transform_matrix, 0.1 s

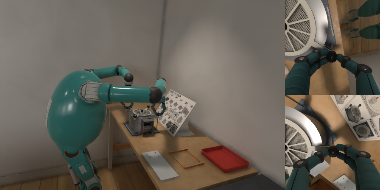R 515 -131 158, 1 1 -100, 76 -65 0, 17, tips 0 -17 144, 12 16 146, -12 17 146. L 334 55 157, 0 -1 -100, -96 28 0, 17, tips 0 17 144, 12 -17 146, -12 -17 146. Base. Camera -112 -1209 615, 40 88 -25, 92 -39 8
right matrix: 0.648 0.761 0.008 0.515 0.761 -0.649 0.009 -0.131 0.012 0.000 -1.000 0.158; gripper: 0.017; thumb: 0.000 -0.017 0.144; index: 0.012 0.016 0.146; middle: -0.012 0.017 0.146
left matrix: -0.280 -0.960 0.000 0.334 -0.960 0.280 -0.006 0.055 0.006 -0.001 -1.000 0.157; gripper: 0.017; thumb: 0.000 0.017 0.144; index: 0.012 -0.017 0.146; middle: -0.012 -0.017 0.146
base: 0.000 0.000 0.000

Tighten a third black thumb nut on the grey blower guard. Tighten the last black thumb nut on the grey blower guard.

right matrix: 0.936 0.351 0.004 0.516 0.351 -0.936 0.000 -0.132 0.003 0.002 -1.000 0.158; gripper: 0.003; thumb: 0.000 0.007 0.132; index: 0.012 -0.003 0.138; middle: -0.012 -0.004 0.137
left matrix: -0.711 -0.703 0.005 0.334 -0.703 0.711 -0.001 0.056 -0.003 -0.004 -1.000 0.157; gripper: 0.002; thumb: 0.000 -0.007 0.133; index: 0.012 0.004 0.138; middle: -0.012 0.002 0.139
